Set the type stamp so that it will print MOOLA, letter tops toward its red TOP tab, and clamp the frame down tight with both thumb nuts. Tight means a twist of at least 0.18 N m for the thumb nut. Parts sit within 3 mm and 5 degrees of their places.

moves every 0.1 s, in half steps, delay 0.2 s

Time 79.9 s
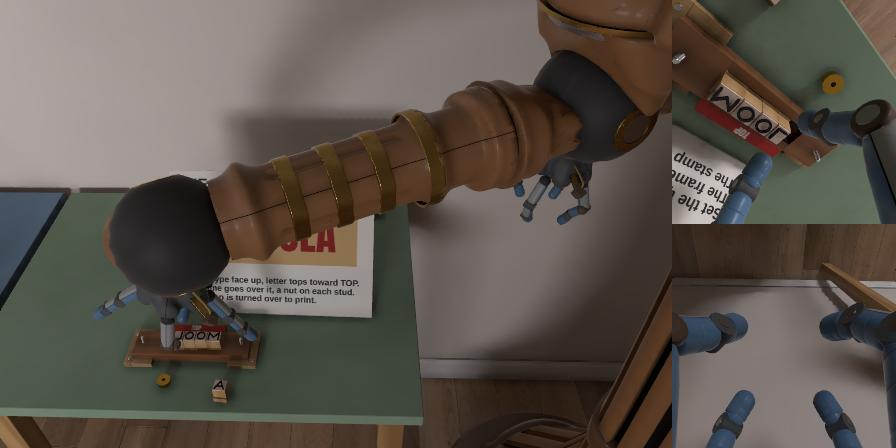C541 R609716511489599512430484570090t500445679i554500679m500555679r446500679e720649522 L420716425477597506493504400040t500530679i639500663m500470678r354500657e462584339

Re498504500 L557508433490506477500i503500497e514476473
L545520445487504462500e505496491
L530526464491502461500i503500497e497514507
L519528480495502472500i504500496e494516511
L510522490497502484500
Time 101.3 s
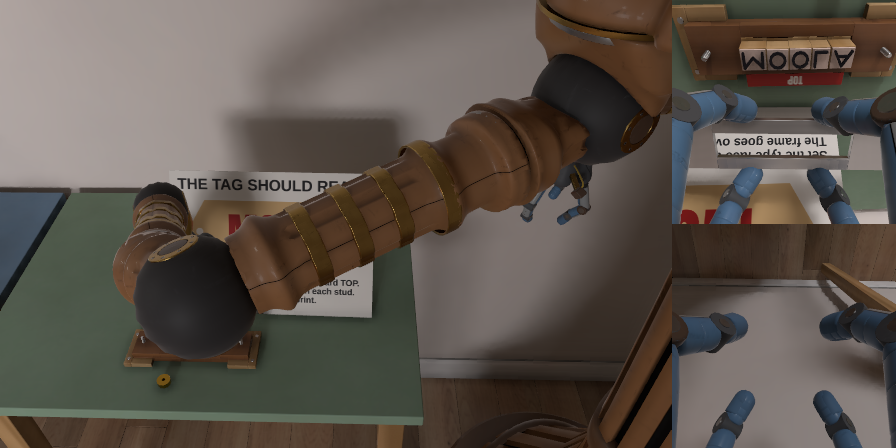C541 R609716512489599512430484570090t500445679i554500679m500555679r446500679e720649522 L422715440500596528426519435071t500546678i546501678m498455678r454499678e465599337

L491526483
L499506492500500500500
hold
L502496500
hold
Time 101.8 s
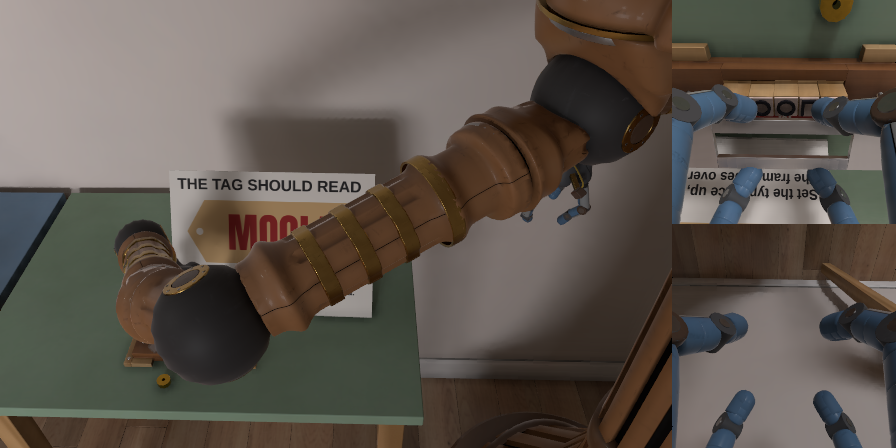C541 R609716512489599512430484570090t500445679i554500679m500555679r446500679e720649522 L420720436502596529427521435071t500546678i546501678m498455678r454499678e466604337

hold
Li488491496m510512496
L504496501
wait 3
L503506485500498500500
L501514471498496502500
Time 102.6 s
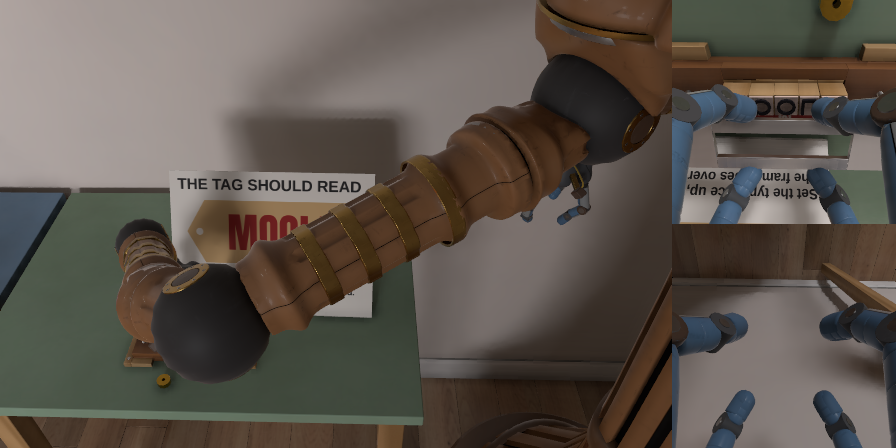C541 R609716512489599512430484570090t500445679i554500679m500555679r446500679e720649522 L420720437502596529427521435071t500546678i546501678m499455678r454499678e466604337

L501518473
L503518483
L503518491
L502514500498500500500
L503508504496500501500
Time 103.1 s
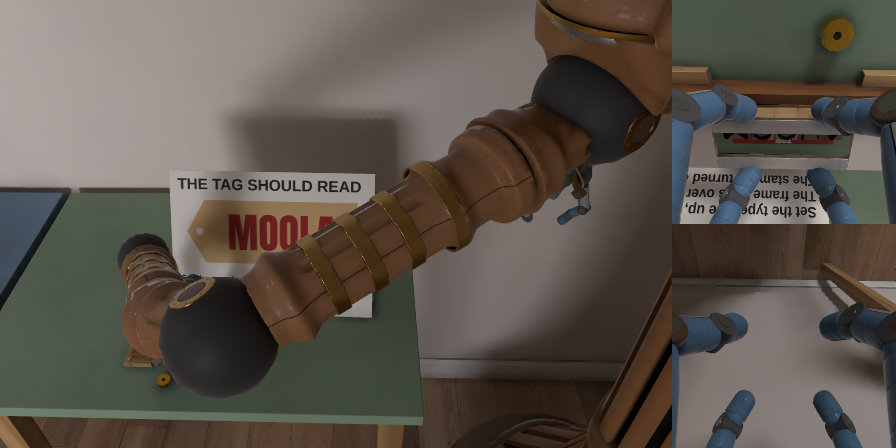C541 R609716512489599512430484570090t500445679i554500679m500555679r446500679e720649522 L419726431500596528428520434071t500546678i546501678m499455678r454499678e468607334

L503502506492500499500
L505498507480500502500e470474548
L503498508470500501500e460464570
L501498508466500502500e459466580
L503500508468500502500e466480581
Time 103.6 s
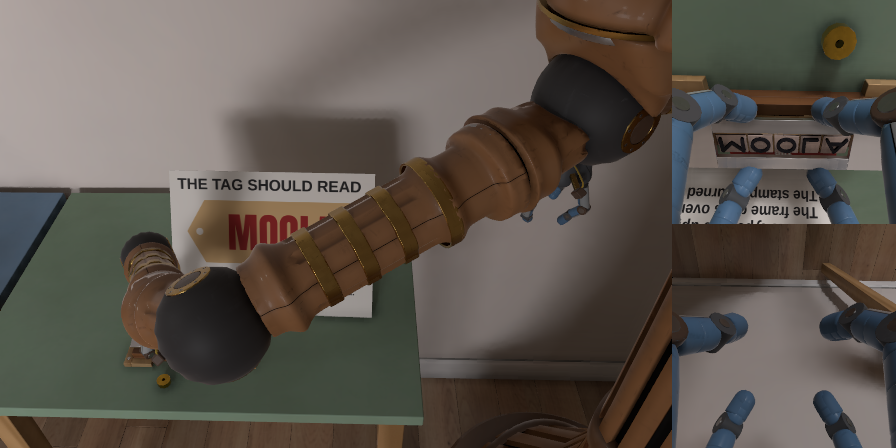C541 R609716512489599512430484570090t500445679i554500679m500555679r446500679e720649522 L420727432500599514428510432071t500546678i546501678m499455678r454499678e463603344

L501496504480500502500e479488554
L502498500
L501500496
L504502497
hold
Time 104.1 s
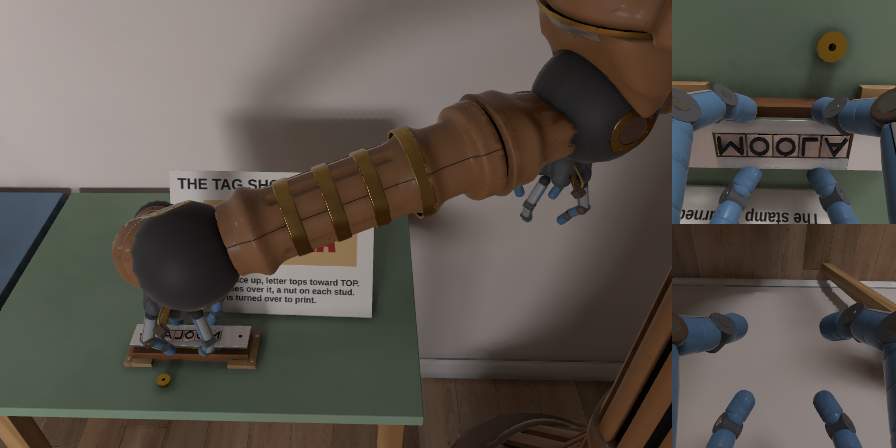C541 R609716512489599512430484570090t500445679i554500679m500555679r446500679e720649522 L419728433500600499428499431071t500546678i546501678m499455678r454499678e458600355

L502500502
hold
hold
L504498499
L504500499
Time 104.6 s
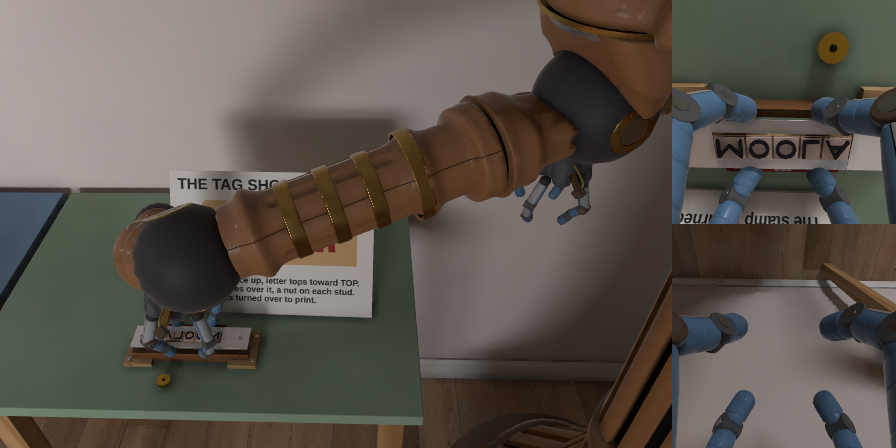C541 R609716512489599512430484570090t500445679i554500679m500555679r446500679e720649522 L419729433500600499428499431071t500546678i546501678m499455678r454499678e458601355

L502502500
L502502500
hold
hold
Lt499493498i491496497m504509497r510504497
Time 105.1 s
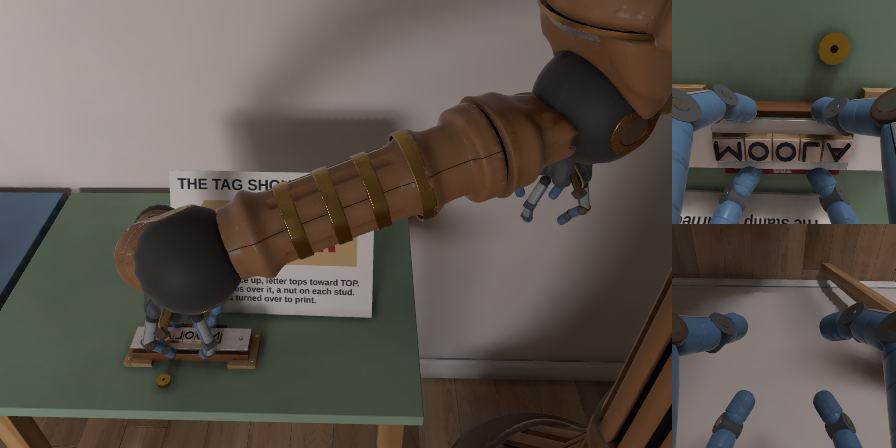C541 R609716512489599512430484570090t500445679i554500679m500555679r446500679e720649522 L419730433500600499428499431071t500546678i546501678m499455678r454499678e458601355

Lt500498499i497498499m502503499r503502499
Lt500501500i501500500m500499500r499500500
Lt500502500i501499500r499501500
Lt500502500i502499500m501498500r498501500
Lt500502500i503499500m501497500r498501500
Lt500506500i506499500m501493500r494501500
Lt500509500i510498500m501488500r491501500
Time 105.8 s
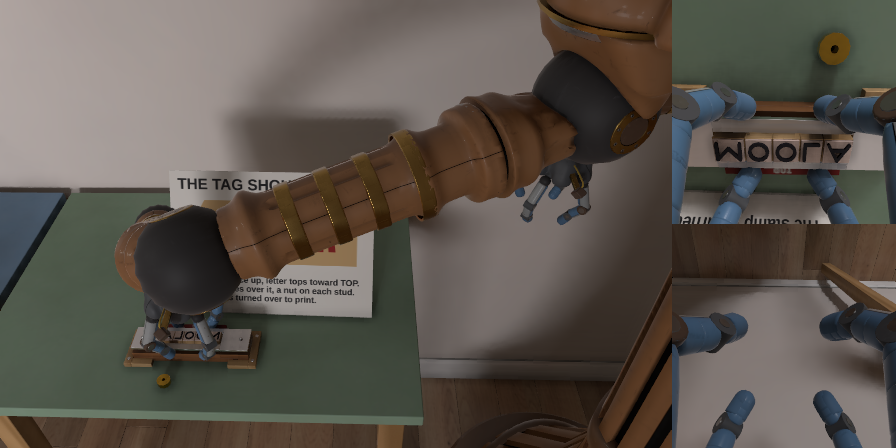C541 R609716512489599512430484570090t500445679i554500679m500555679r446500679e720649522 L419730432500600499428499431077t500549679i549502678m499452678r451498678e458601355

Li508499500m501491500r492501500
hold
Lr498501500
L504490499
L504480499
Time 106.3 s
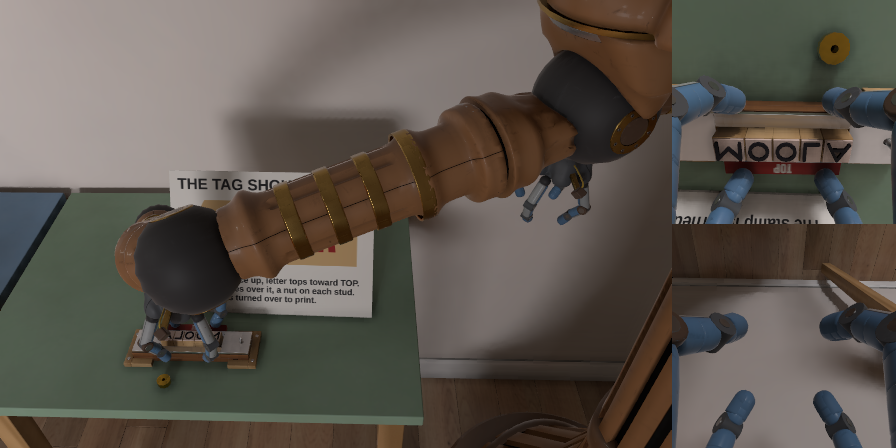C541 R609716512489599512430484570090t500445679i554500679m500555679r446500679e720649522 L419730432500600499428499431095t500557679i558500678m500443678r442499678e458601355

L502468500
L502460500
L502458500
L502464500e497476496
L502476500e496482503
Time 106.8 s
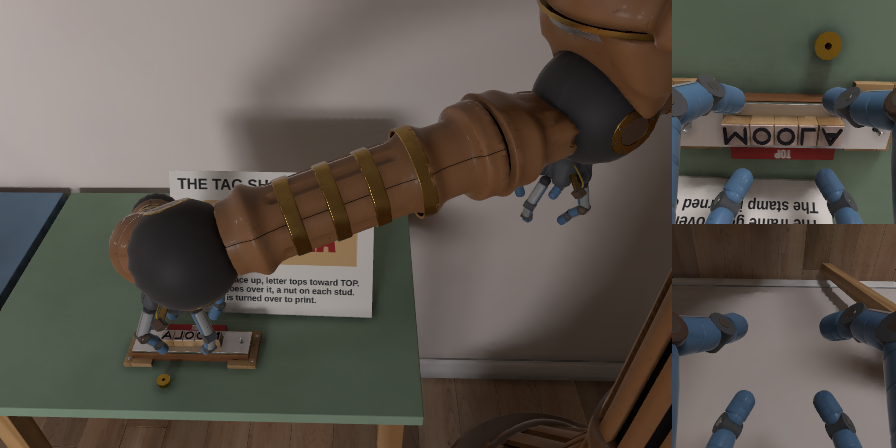C541 R609716512489599512430484570090t500445679i554500679m500555679r446500679e720649522 L419722433499600499428499431095t500557679i558500678m500443678r442500678e458596353

L502486500
hold
hold
hold
L489486470505498519500t500495500i495500500m500505500r505500500
L473480440510494533500t500489500i490500500m500510500r510500500
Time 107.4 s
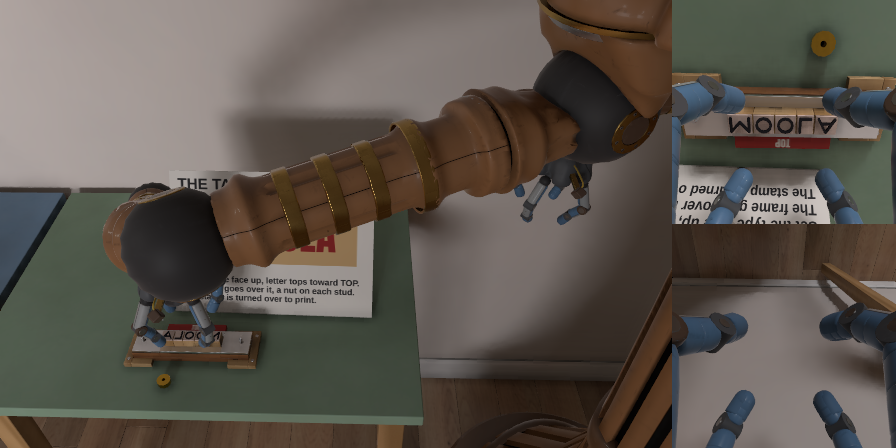C541 R609716512489599512430484570090t500445679i554500679m500555679r446500679e720649522 L419719432499600499428499431095t500557679i558500678m500443678r442500678e458594352

L464500423507492515500t500489500i489500500m500511500r511500500e524492439
L462530423501492492500t500489500i489500500m500511500r511500500e511516480
L466544445497494480500t500489500i489500500m500511500r511500500
L478540469494496479500t500489500i489500500m500511500r511500500
L492522487496498487500t500489500i489500500m500511500r511500500
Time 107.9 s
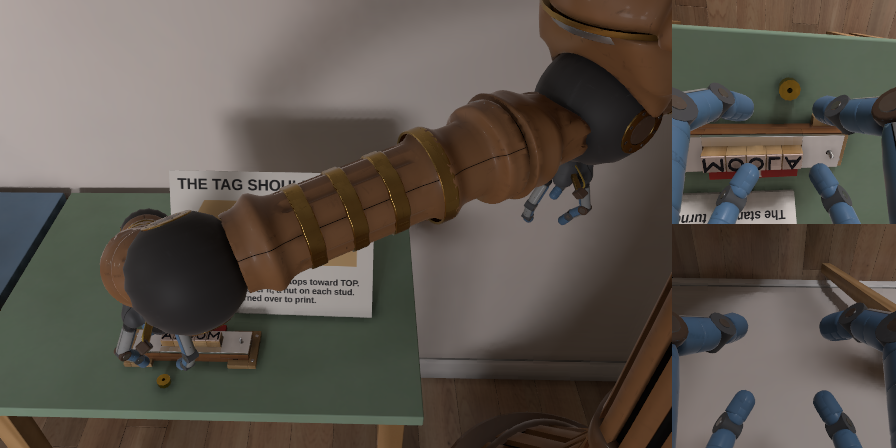C541 R610716511489599512431483570090t500445679i554500679m500555679r446500679e720649522 L410723415494600502432497427067t500542679i545500678m500456678r456500678e462594342

Lt500489500i489500500m500511500r511500500
Lt500495500i490500500m500510500r510500500
Lt500496500i496500500m500504500r505500500
Li496500500m500504500r504500500
Lt500496499i497500499m500503499r503500499
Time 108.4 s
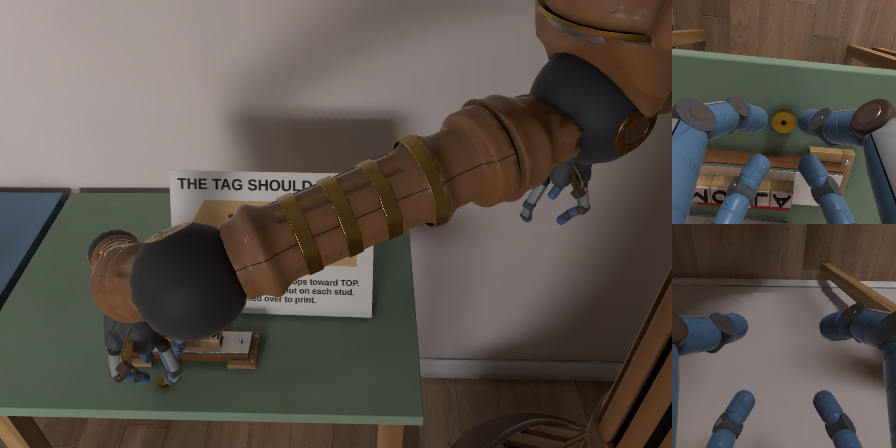C541 R609716512489599512430484570090t500445679i554500679m500555679r446500679e720649522 L409725413500600500433500426039t500530679i530500679m500470679r470500679e461597344

L500500502t500499500i498500500m500502500r502500500
Lt500498499i497500499m500503499r504500499
Lt500501501i500500501m500500501r500500501
hold
hold
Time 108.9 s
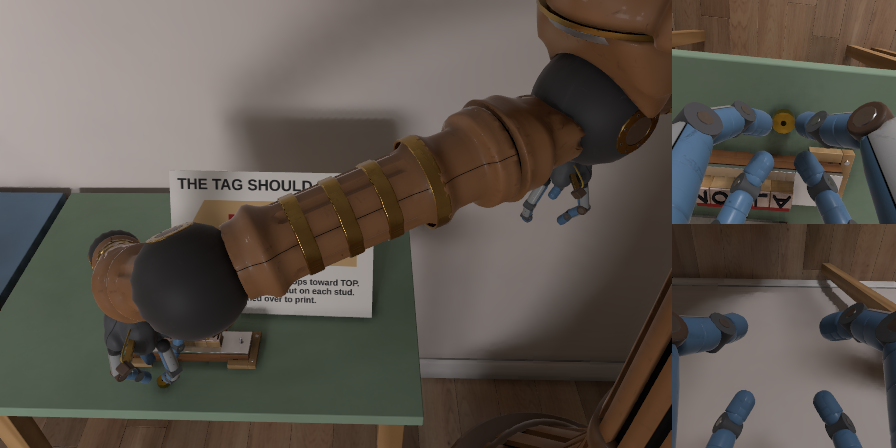C541 R609716512489599512430484570090t500445679i554500679m500555679r446500679e720649522 L408726413500600500433500426034t500527679i528500679m500473678r473500679e461597344

L502498500r499500500
L502508500
L502524500
L504534499
L502536500
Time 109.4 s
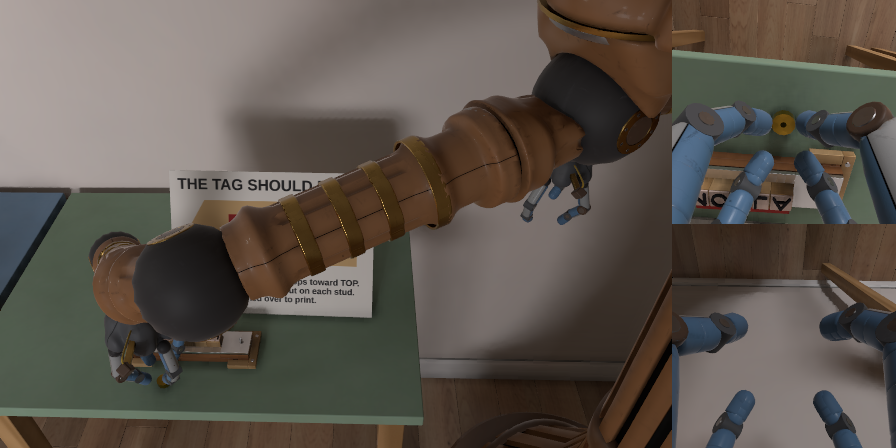C541 R609716512489599512430484570090t500445679i554500679m500555679r446500679e720649522 L408729413500600500433500426036t500528679i528500679m500472679r472500679e462600345

L502528502e499518516
L502516500
L504506499
hold
hold
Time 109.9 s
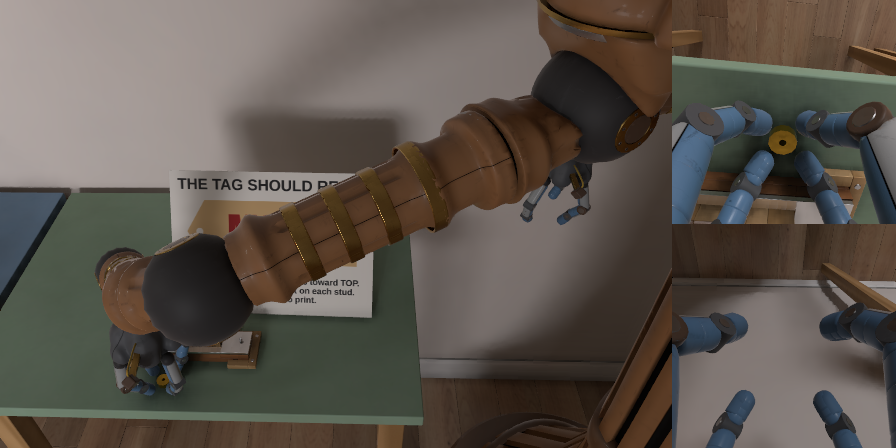C541 R609716512489599512430484570090t500445679i554500679m500555679r446500679e720649522 L408736413500600500433500426036t500528679i528500679m500472679r472500679e462604347

hold
hold
hold
L504496499
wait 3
Lt500494500i494500500m500506500r505500500
hold
Lt500494500i494500500m500506500r505500500
Lt500494499i494500499m500506499r506500499
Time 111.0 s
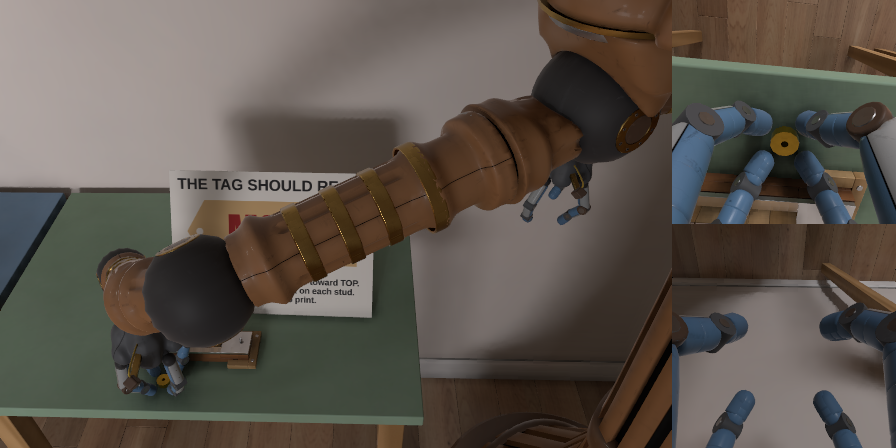C541 R609716512489599512430484570090t500445679i554500679m500555679r446500679e720649522 L409736413500600500433500426031t500525679i526500679m500474679r474500679e462604347

Lt500494500i494500500m500506500r505500500
Lt500499500i494500500m500501500r505500500
L502484500t500497499i497500498m500504498r503500499
L502464500t500494496i491500494m500510494r508500495
L500456502500484502500t500489494i486499491m500516491r513500492
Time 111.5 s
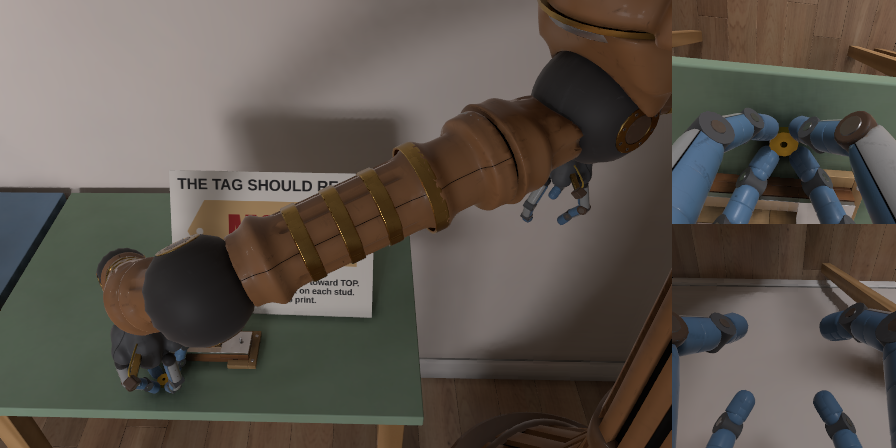C541 R609716512489599512430484570090t500445679i554500679m500555679r446500679e720649522 L409735413500600500433500426022t500521680i520500681m500479680r479500680e462603347

L501464504503460506500t500489493i485499491m500516491r515501491e498478490
L499474508504440509500t500490494i486499492r514501492e500482490
L497478509506430511500r513501493e509508482
L498482511508426511500e519532472
L495484509510424512500
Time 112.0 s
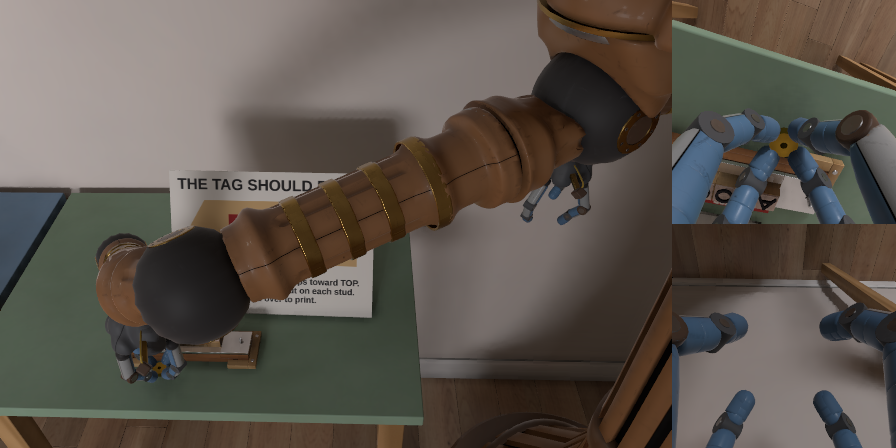C541 R609716512489599512430484570090t500445679i554500679m500555679r446500679e720649522 L407726415493600501469499405019t500519678i519501678m500480679r480499678e463599342

L496484511512424512500
L496484513514426510500
L496488513515426505500e513528492
L496488513515424505500e511528496
L494488513517424503500e512534498
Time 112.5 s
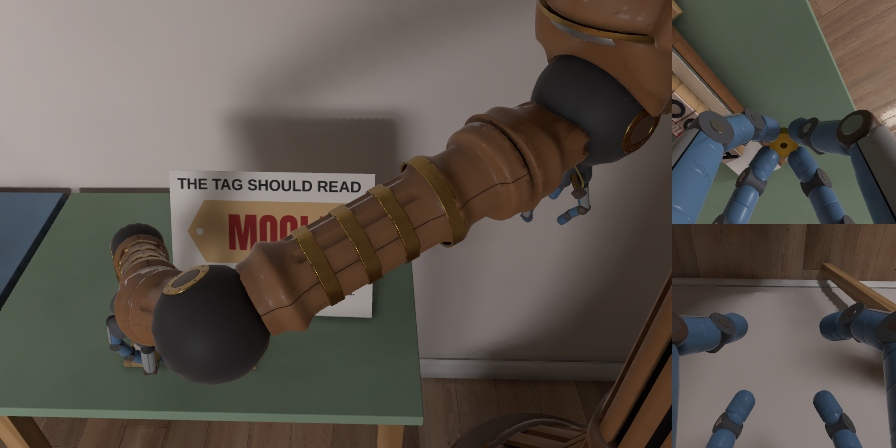C541 R609716512489599512430484570090t500445679i554500679m500555679r446500679e720649522 L406723418483599504534509406019t500519678i519501678m500480679r480499678e467607336

L494488513516426501500e510534500
L494488511516424499500e509534505
L494488513516424497500e510536508
L494490513518426497500e510538510
L494492513516426499500e510538512
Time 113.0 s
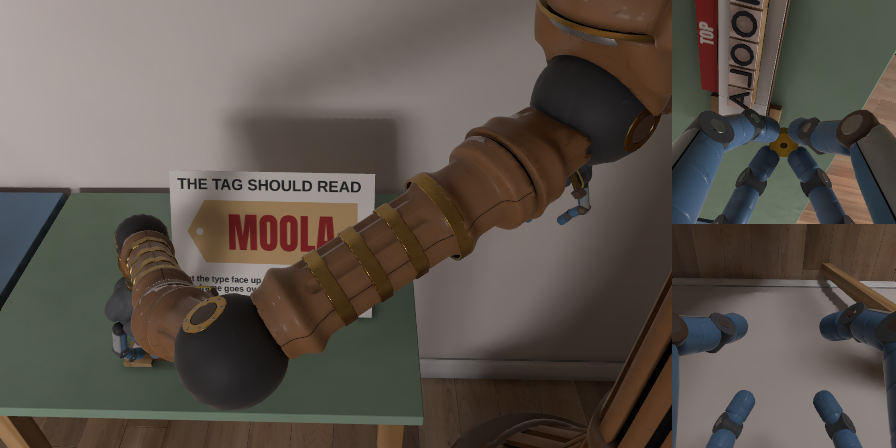C541 R609716512489599512430484570090t500445679i554500679m500555679r446500679e720649522 L403720422479598505588520456019t500519678i519501678m500480679r481499678e471616336

L494492513516424497500e509538515
L495492515516426497500i486498493m498515492r513502493e509538517
L495492515515426495500e508536521
L492492514515424493500e505532526
L492492514513424492500e501530530
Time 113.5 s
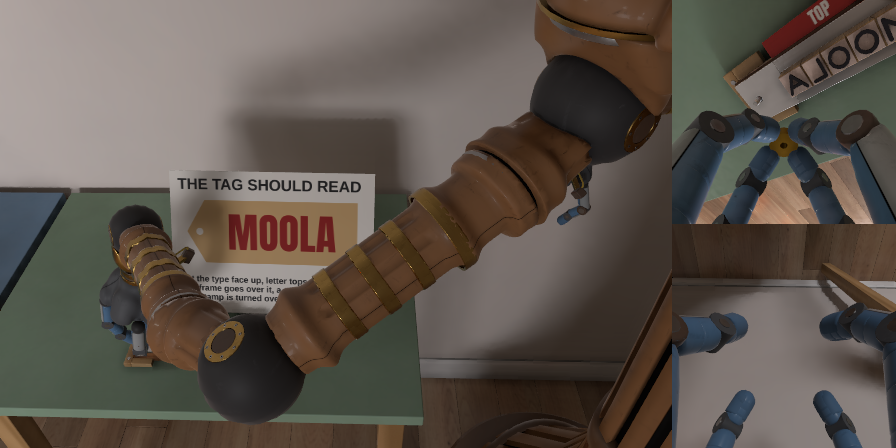C541 R609716512489599512430484570090t500445679i554500679m500555679r446500679e720649522 L400718425480598505594518529019t500519678i519500678m500480679r480500678e474626339

L495494515510426490500e498528535
L493494516508426488500e495524541
L492496514508424488500e492518544
L493498516506424487500e490514548
L491498516504426487500e487512553
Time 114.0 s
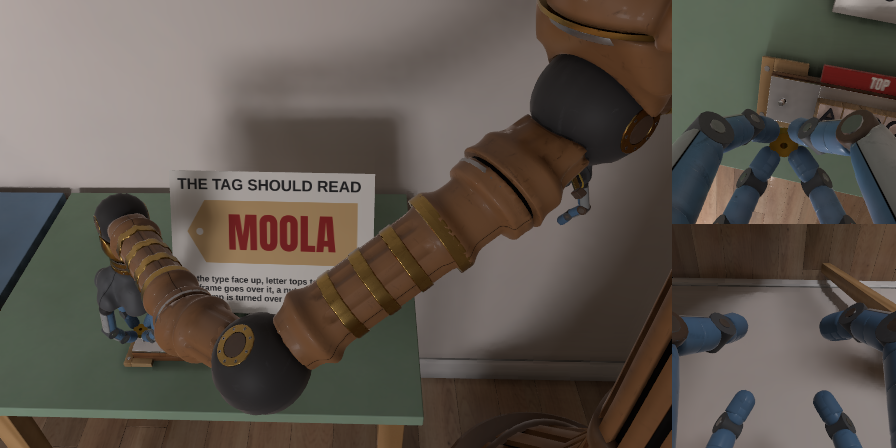C541 R609716512489599512430484570090t500445679i554500679m500555679r446500679e720649522 L398717429487599503550504586019t500519678i519500678m499480679r480500678e473633349

L492500514500432488500e489508551
L496502511498440490500e490506544
L497504509499452494500e492506536
L499508506499466496500e495504527
L500508502500480498500
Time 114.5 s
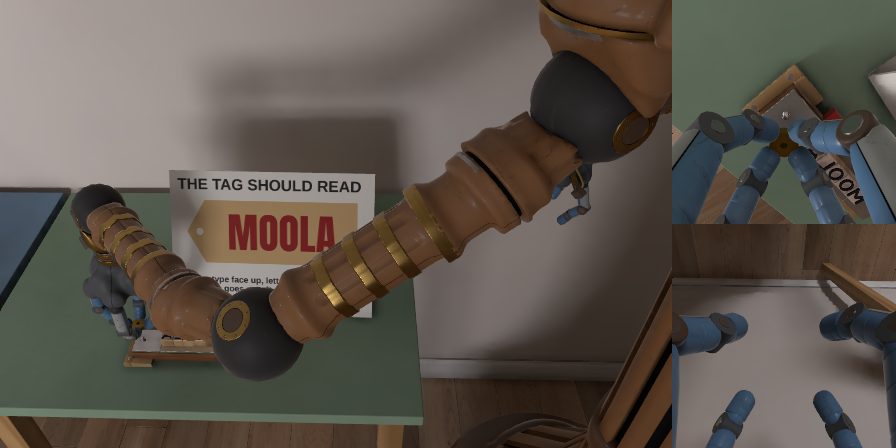C541 R609716512489599512430484570090t500445679i554500679m500555679r446500679e720649522 L395718433499600500483500599019t500519678i519500678m499480679r480500678e471636361

hold
Li486500493m500515492r513501493
hold
hold
L502508502
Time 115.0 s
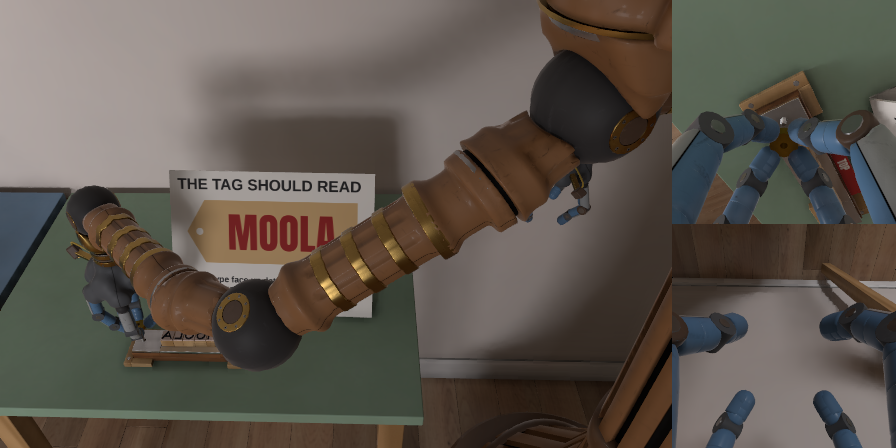C541 R609716512489599512430484570090t500445679i554500679m500555679r446500679e720649522 L395720434500600500474500597019t500519678i519500679m499480679r480500678e471636362

L500520502
L502522500
L504516499
L504510499
L502506500
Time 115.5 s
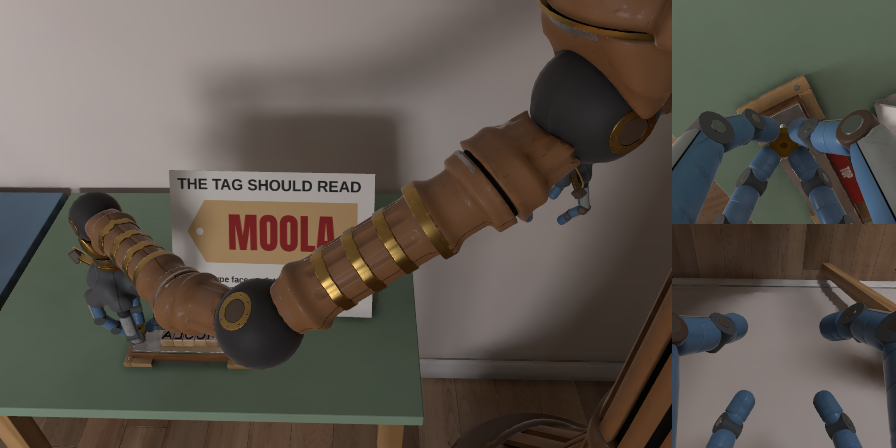C541 R609716512489599512430484570090t500445679i554500679m500555679r446500679e720649522 L395724434500600500474500597019t500519678i519500679m500480679r480500678e471638364

L502504500
L502504502
hold
L504498499
hold
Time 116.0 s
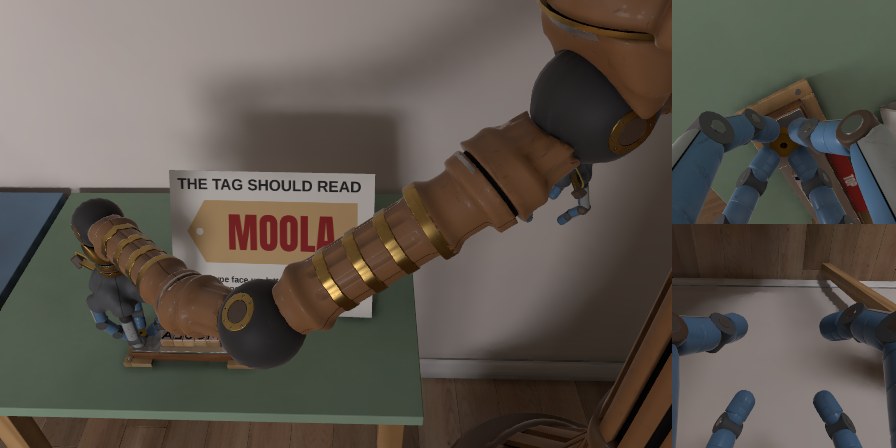C541 R609716512489599512430484570090t500445679i554500679m500555679r446500679e720649522 L395727434500600500474500597019t500519678i519500679m500480679r480500678e472639365

hold
L504502499
L506506497
L506502497500506500500
L504498499500518500500
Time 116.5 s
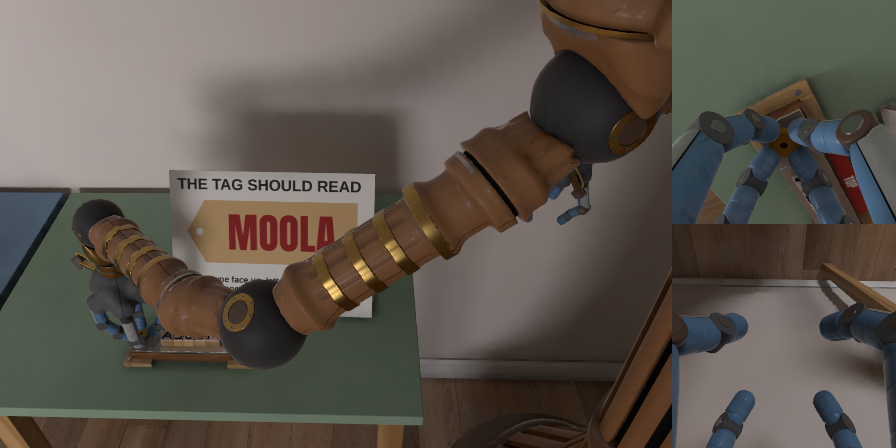C541 R609716512489599512430484570090t500445679i554500679m500555679r446500679e720649522 L395727434500600500474500597019t500519678i519501679m500480679r481500678e472639365

L504498499500540500500e490486502
L504498499500560500500
L504498499500578500500
L504498499500590500500e483474497
L504498499500594500500e479464496
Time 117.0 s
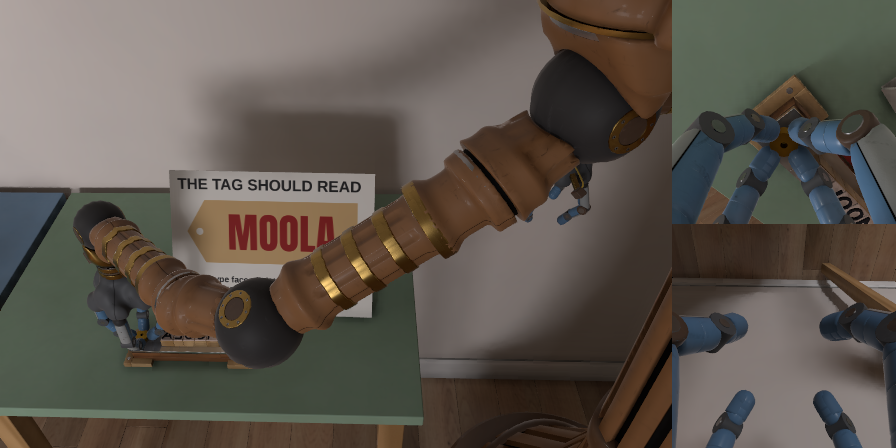C541 R609716512489599512430484570090t500445679i554500679m500555679r446500679e720649522 L395728434500600500511500599019t500519678i519501679m500481679r481500678e470637364

L504498499500594500500
L504498499500594500500e486478502
L504498499500594498500
L504498499500594498500e491480504
L504498499500594500500
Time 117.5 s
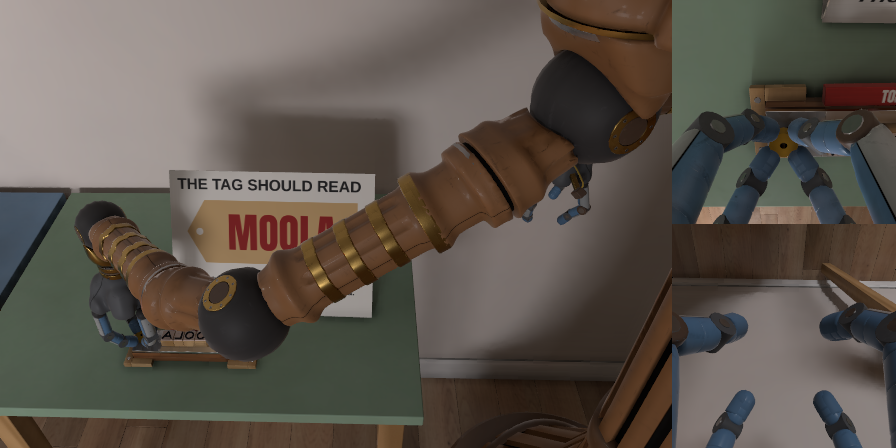C541 R609716512489599512430484570090t500445679i554500679m500555679r446500679e720649522 L395728434500600500590501543019t500519678i519500679m499480679r481500678e466629362

L502498500500594500500e491482504
L504498499500594500500t500491496i486500492m501515492r513500493
L504498499500592500500
L502498500500594498500e493482507
L502498500500594498500
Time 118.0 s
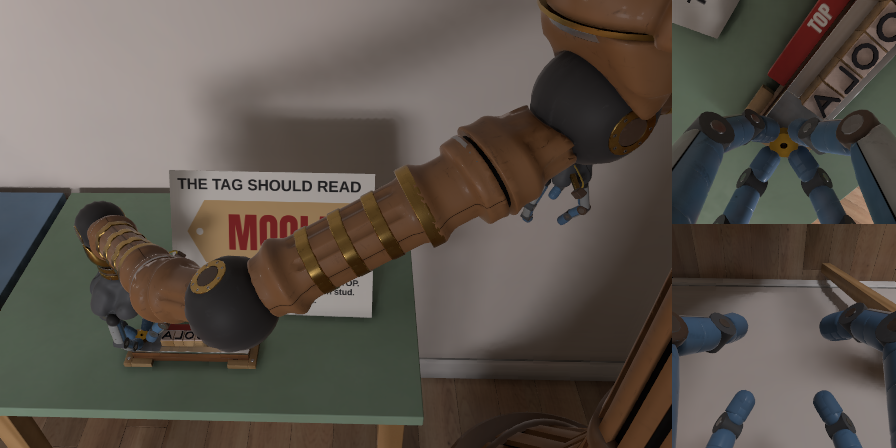C541 R609716512489599512430484570090t500445679i554500679m500555679r446500679e720649522 L395728434499600500589501455019t500519678i519500678m499480679r480500678e464625361

L504498499500594500500e491484508
L504496499500594500500
L502498500500594500500
L504498499500594500500e493488507
L504496499500594500500
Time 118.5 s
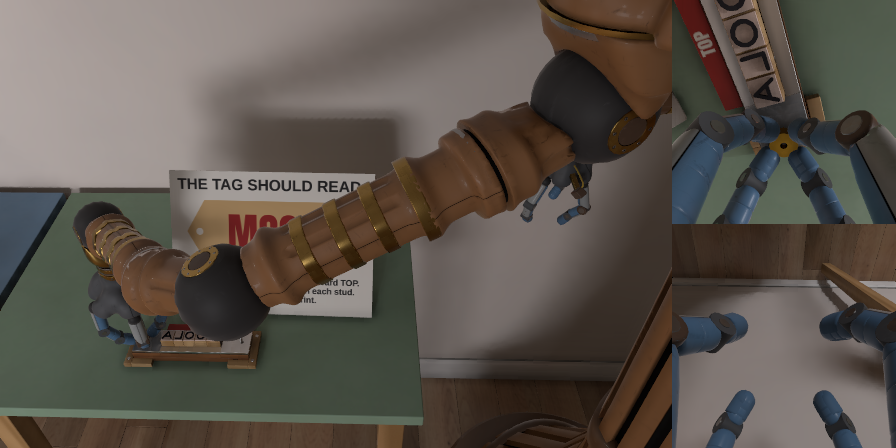C541 R609716512489599512430484570090t500445679i554500679m500555679r446500679e720649522 L395728434500600500527500404019t500519679i519500678m500480679r480500678e463621362

L502498500500594500500e495488507
L504498499500594500500
L504496499500594500500e495490507
L504496499500594500500
L504498499500594500500e495490507
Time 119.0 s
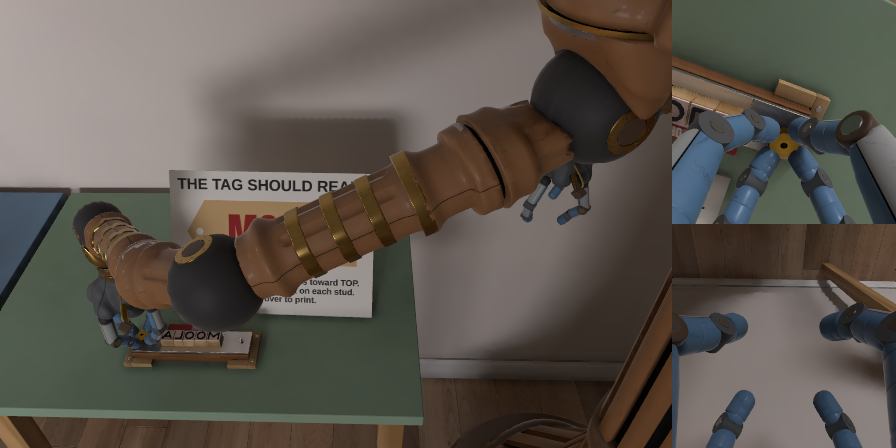C541 R609716512489599512430484570090t500445679i554500679m500555679r446500679e720649522 L395728434500600500440500420019t500519679i519500678m499481679r480500678e461617363

L504496499500594500500
L504496499500594500500
L504498499500594500500e495492509
L504496499500586500500
L504496499500572500500
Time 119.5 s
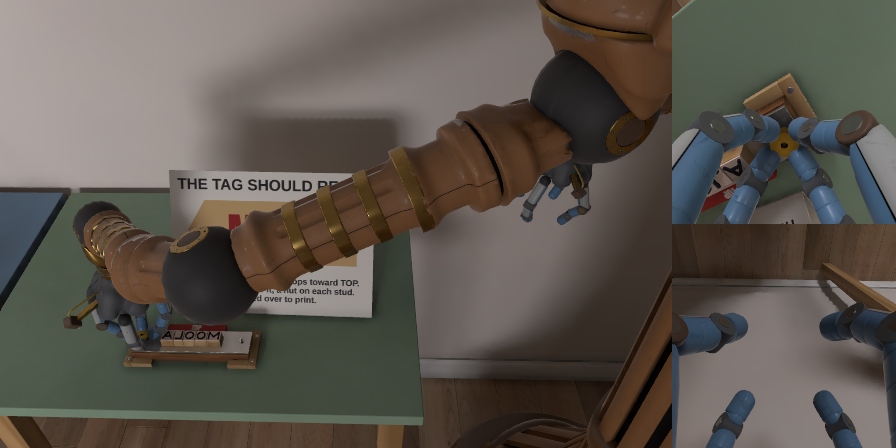C541 R609716512489599512430484570090t500445679i554500679m500555679r446500679e720649522 L395728434500600500400500508019t500519679i519501678m499481679r480500678e460615363

L504496499500546500500
L504496499500518500500
L504496499500504500500
hold
Li487500493m501514493r512499494
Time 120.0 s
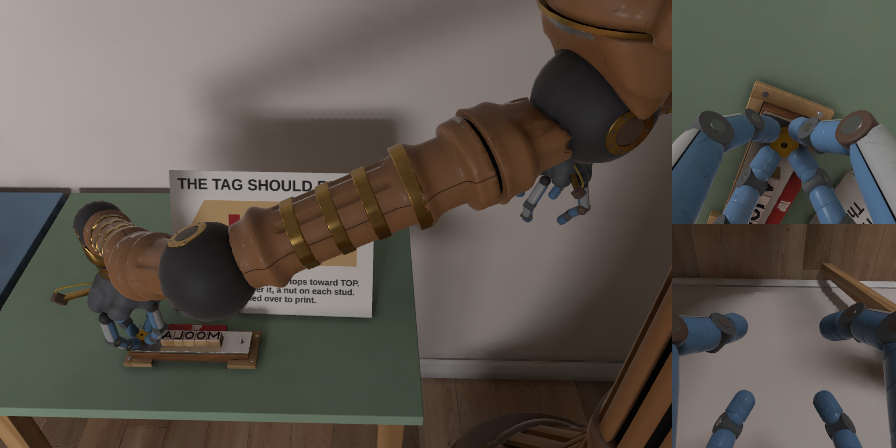C541 R609716512489599512430484570090t500445679i554500679m500555679r446500679e720649522 L395728434500600500410500544019t500519679i519501678m500481679r480500678e460614363

L504494499500496500500t500495498i494500497m501507497r506500497
L504492499500492500500t500501500i500499500m500499500r500501500e495492507
L504488499500476500500i501500500r499500500
L504486501500454500500t500501500i501499500m499498500r498500500
L504488501500430500500t500502499i502500499m500498499r498500499e512532498
